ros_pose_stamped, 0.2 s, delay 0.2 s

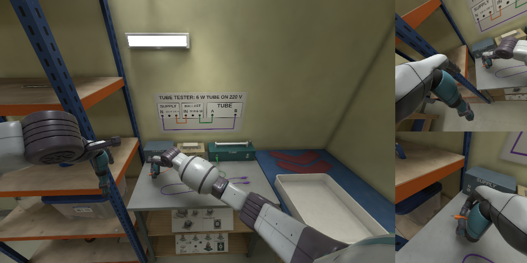R 840 -54 55, 1 43 -90, 99 -10 -4, 0, tips 24 42 133, 28 69 136, 9 56 80. L 594 93 363, 0 0 -100, -100 0 0, 119, tips 21 14 152, 30 -130 154, 6 -130 154. Base. Head -25 31. Camera 147 -37 742, 78 -36 -51, -42 -91 0
right_pose: {position: {x: 0.8401, y: -0.0540, z: 0.0545}, orientation: {x: -0.727, y: -0.651, z: -0.149, w: 0.159}}
right_gripper: {position: 0.0000}
right_thumb: {thumb_x: 0.0244, thumb_y: 0.0422, thumb_z: 0.1330}
right_index: {index_x: 0.0278, index_y: 0.0687, index_z: 0.1355}
right_middle: {middle_x: 0.0087, middle_y: 0.0560, middle_z: 0.0796}
left_pose: {position: {x: 0.5939, y: 0.0930, z: 0.3629}, orientation: {x: 0.707, y: -0.707, z: 0.000, w: 0.000}}
left_gripper: {position: 0.1190}
left_thumb: {thumb_x: 0.0214, thumb_y: 0.0135, thumb_z: 0.1519}
left_index: {index_x: 0.0299, index_y: -0.1296, index_z: 0.1536}
left_middle: {middle_x: 0.0058, middle_y: -0.1301, middle_z: 0.1545}
base: {forward: 0.0000, left: 0.0000, turn_left: 0.000}
head: {pan: -0.429, tilt: 0.541}

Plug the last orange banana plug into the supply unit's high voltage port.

right_pose: {position: {x: 0.8470, y: -0.0712, z: 0.0639}, orientation: {x: -0.820, y: -0.529, z: -0.164, w: 0.140}}
right_thumb: {thumb_x: 0.0254, thumb_y: 0.0487, thumb_z: 0.1310}
right_index: {index_x: 0.0287, index_y: 0.0628, index_z: 0.1327}
right_middle: {middle_x: 0.0087, middle_y: 0.0559, middle_z: 0.0789}
left_pose: {position: {x: 0.5940, y: 0.0932, z: 0.3624}, orientation: {x: 0.707, y: -0.707, z: 0.000, w: 0.000}}
